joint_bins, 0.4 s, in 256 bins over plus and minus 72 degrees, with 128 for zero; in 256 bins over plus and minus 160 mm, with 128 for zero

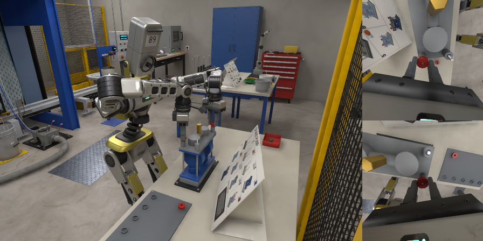R joints 125 33 -113 110 -63 79 39, 387 -109 247, 0 0 -100, 50 -87 0, 27. L joints 105 30 -91 98 -76 95 -36, 431 98 245, 0 1 -100, -97 25 0, 28. Torso joints 383. Base. Camera 877 -859 696, -51 77 -39, 83 55 -1

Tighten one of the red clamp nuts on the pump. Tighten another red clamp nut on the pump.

139 123 115 128 137 119 207 40 123 128 134 129 124 132 42 45 127 128 128 128
